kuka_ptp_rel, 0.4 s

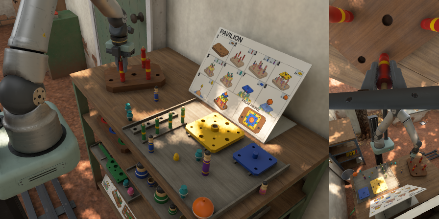R joints -38 32 -8 107 6 42 -7, 460 266 958, 0 0 -100, 56 -83 0, 21. Torso joints 572. Base. Camera -2 -743 1533, 46 67 -59, 83 -56 0

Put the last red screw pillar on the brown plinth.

PTP_REL {A1 -8.17, A2 0.97, A3 -10.57, A4 0.16, A5 8.71, A6 0.81, A7 32.82}
GRIP(0.2)
